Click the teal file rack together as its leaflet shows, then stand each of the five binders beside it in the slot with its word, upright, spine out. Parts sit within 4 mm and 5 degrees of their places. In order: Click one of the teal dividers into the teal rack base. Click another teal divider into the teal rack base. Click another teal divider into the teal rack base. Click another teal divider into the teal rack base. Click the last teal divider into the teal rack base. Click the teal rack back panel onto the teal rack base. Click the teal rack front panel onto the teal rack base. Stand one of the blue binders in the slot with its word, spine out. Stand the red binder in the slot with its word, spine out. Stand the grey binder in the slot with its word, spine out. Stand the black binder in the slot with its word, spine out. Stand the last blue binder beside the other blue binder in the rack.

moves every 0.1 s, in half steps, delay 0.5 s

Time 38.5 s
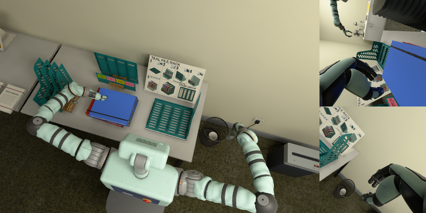C564 R615785351501600500528500596027t512520605i518559605m503559605e612723256 L420807415526585545407510535027t512480604i517441605m504441605e368747340

B498561500
B497557500
B497553500
B498549500
B498544500
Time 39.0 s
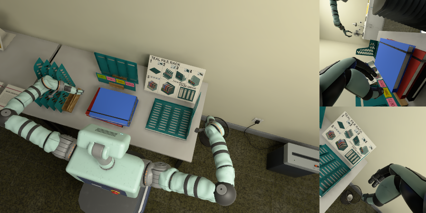C564 R574785361501600500528500596027t512520605i518559605m503559605e567723267 L379808425527585545407511535027t513480604i517441605m504441605e324747351

B498538500
B499532500
B499526500
B499520500
B499514500
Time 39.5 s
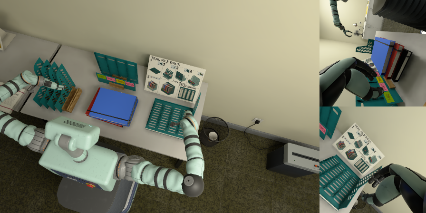C564 R546784368501600500528500596027t512520605i518559605m503559605e539723274 L351808432527585545407511535027t513480604i517441605m504441605e296747358

B500507500
hold
hold
L506512505
L506532513
